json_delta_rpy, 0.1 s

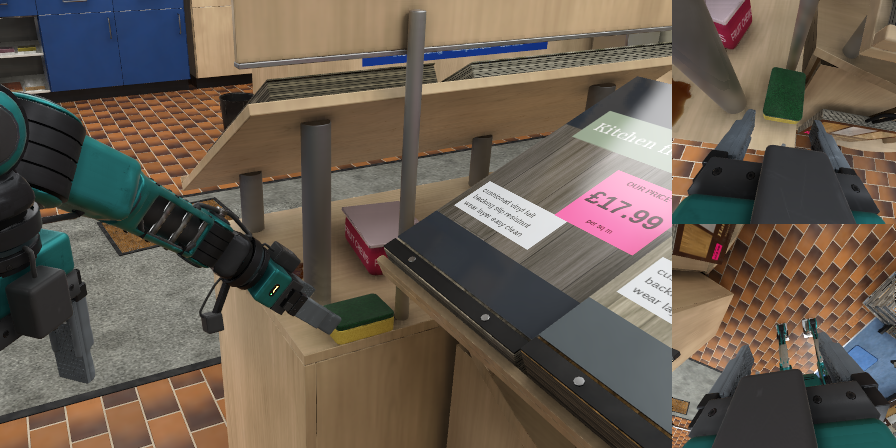R 431 52 237, 0 0 -100, 0 -100 0, 94. L 475 517 56, 52 52 -68, 71 -71 0, 78. Camera 762 -224 554, -30 86 -42, 94 33 0

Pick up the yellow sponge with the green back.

{"left": {"position": {"x": 5.3, "y": 6.2, "z": -4.5}}}
